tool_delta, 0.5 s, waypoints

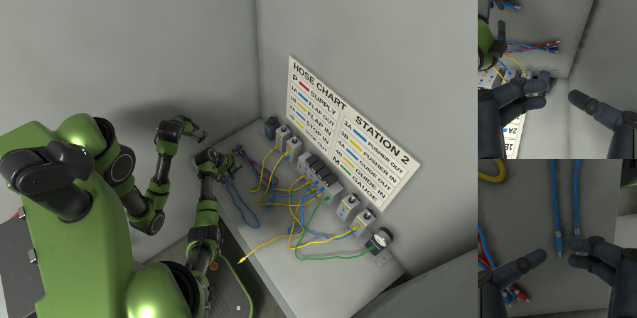R -167 1230 666, 0 100 0, -88 0 -48, 24, tips 0 -21 129, 12 20 130, -12 20 131. L -263 1029 783, 48 82 31, -55 0 84, 24, tips 0 21 130, 12 -20 131, -12 -20 131. Base. Camera 1277, -8 85 52, 100 10 0

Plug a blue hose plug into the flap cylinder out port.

R499502534500500500490t500507497i500495499m500494499 L500500500500500500501t500501500i500499500m500500500
